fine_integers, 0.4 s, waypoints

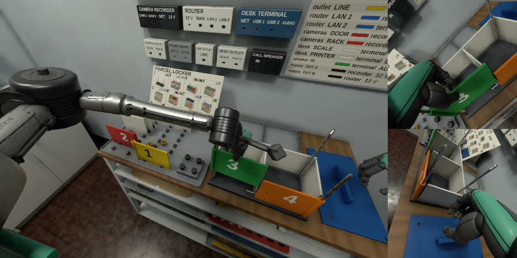R 448 -400 192, 0 0 -100, 50 87 0, 25, tips 15 27 124, 21 67 126, 4 67 125, -12 67 122, -27 70 109. L 436 -22 214, 2 -1 -100, -94 33 -2, 1, tips 15 -38 124, 20 -55 126, 4 -53 125, -12 -50 121, -28 -50 109. Base. Head 15 40. Camera 98 22 613, 72 20 -67, 27 -96 -1
44849,-40013,19215,-8124,-30343,39,2473,1482,2692,12433,2095,6671,12571,409,6658,12539,-1245,6698,12171,-2750,6958,10936,43604,-2188,21352,-18060,25565,-337,82,1474,-3821,12438,2001,-5487,12581,386,-5320,12471,-1210,-5048,12145,-2788,-5045,10901,0,0,0,2688,6983

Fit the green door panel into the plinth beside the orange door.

44849,-39971,19205,-8126,-30343,41,2426,1457,2727,12443,2093,6674,12593,409,6678,12566,-1245,6696,12174,-2735,6977,10932,43582,-2001,15699,-18068,25530,-362,0,1400,-5414,11844,2012,-4358,12152,431,-5006,12386,-1208,-4771,12087,-2761,-5063,10893,7,2,1,2684,6981
